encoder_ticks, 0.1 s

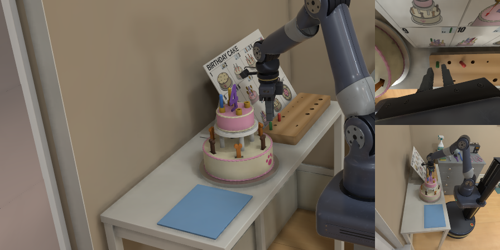R joints 28 31 90 0 59 -44, 443 -202 925, 0 0 -100, 27 -96 0, 22. Torso joints 465. Base. Camera -323 1450 1740, 50 -76 -41, -85 -51 -11
2365,2400,3074,2049,2721,1551,22,465,0,0,2048

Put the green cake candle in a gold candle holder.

2365,2401,3077,2048,2715,1553,22,465,0,0,2048
